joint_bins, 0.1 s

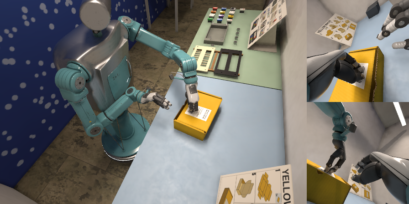R joints 9 11 -57 119 88 71 -97, 456 -83 897, 89 -15 -42, 38 -23 89, 23, tips 15 39 124, 21 82 128, 5 72 126. L joints 71 11 -56 84 53 -74 3, 568 -28 869, -1 1 -100, -58 81 2, 5, tips 16 -37 124, 21 -56 125, 4 -57 125. Torso joints 227. Base. Camera 688 -598 1590, -33 57 -75, 91 39 -11

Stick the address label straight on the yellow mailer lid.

128 128 128 128 128 128 128 62 128 128 128 128 128 128 128 128 128 128 128 128 129 128 128 129 31 128 128 128 128 128 128 128 128 128 128 128 128 128
